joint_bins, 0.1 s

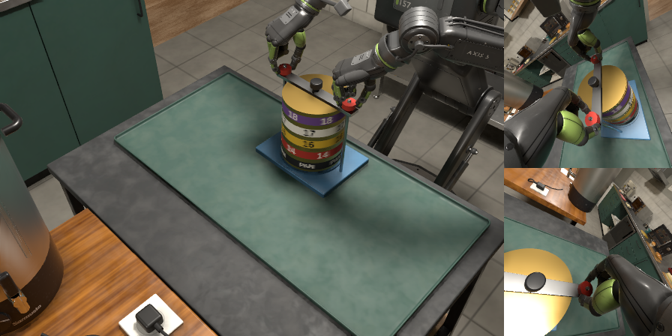R joints 120 24 -108 103 78 -84 99, 515 -82 231, 0 0 -100, 93 -37 0, 12, tips 14 28 124, 15 66 125, 6 45 63, -10 43 56, -22 41 51. L joints 98 43 -82 93 105 -66 -14, 517 109 232, 0 -1 -100, -44 90 -1, 11, tips 23 -30 124, 16 -67 126, 6 -45 63, -10 -43 56, -22 -41 51. Torso joints 408. Camera 1241 614 899, -47 -54 -70, -73 68 -3

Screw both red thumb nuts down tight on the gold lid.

126 139 130 133 126 147 97 33 127 124 128 127 132 129 128 128 128 128 128 128 128 128 128 131 129 126 132 121 130 144 31 130 132 129 127 123 129 128 128 128 128 128 128 128 128 128 128
